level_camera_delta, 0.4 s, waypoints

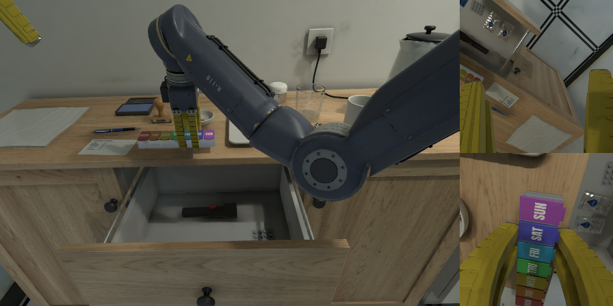R -106 308 553, -3 99 15, 2 15 -99, 41. L -308 54 309, 0 100 0, -73 0 -69, 110. Camera 1163, -2 54 84, 100 4 0

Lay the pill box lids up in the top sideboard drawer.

R510503405501515510494 L500500500
